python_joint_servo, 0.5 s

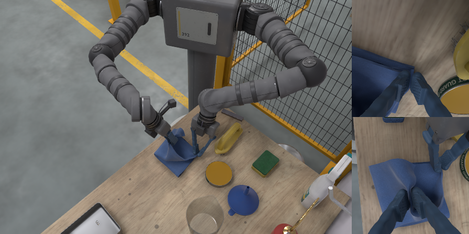R joints 86 13 -81 71 -110 105 -134, 564 41 96, -19 31 -93, 39 89 22, 3. L joints 102 39 -115 115 -131 73 -132, 550 144 28, 37 -7 -93, 23 97 2, 2. Camera 1100 289 1086, -53 -22 -82, -33 94 -5
right.servo_j([1.500, 0.235, -1.415, 1.234, -1.923, 1.835, -2.343])
right.gripper.move(0.003)
left.servo_j([1.784, 0.689, -1.999, 2.004, -2.280, 1.282, -2.306])
left.gripper.move(0.002)

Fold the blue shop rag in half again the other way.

right.servo_j([1.500, 0.235, -1.415, 1.234, -1.923, 1.836, -2.344])
right.gripper.move(0.000)
left.servo_j([1.790, 0.692, -1.998, 2.009, -2.277, 1.286, -2.307])
left.gripper.move(0.022)
